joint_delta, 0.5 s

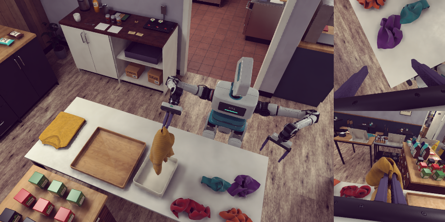R joints 141 54 -105 82 86 -65 31, 633 -362 546, 89 -1 -46, -1 -100 0, 9. L joints -6 102 30 122 111 -88 21, 376 341 259, 25 -14 -96, -31 -95 5, 128. Torso joints 330. Base. Camera 1392 -44 1721, -59 -23 -77, -36 93 -1

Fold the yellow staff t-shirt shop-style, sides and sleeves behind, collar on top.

R547482532480451544515495 L598283556526446367354500 B500500500
